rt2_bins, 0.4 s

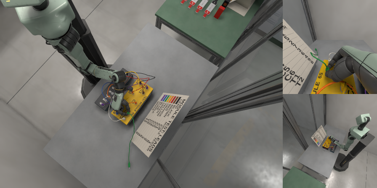R 495 102 120, 60 23 -77, 36 -93 0, 0, tips 19 43 149, 23 68 150, 8 54 75, -14 52 67. Base. Camera 659 123 1289, -19 11 -98, 46 89 0

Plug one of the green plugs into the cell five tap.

0 127 125 139 128 128 128 255 128 128 128 128 128 128 128 128 128 128 128 128 128 128 128
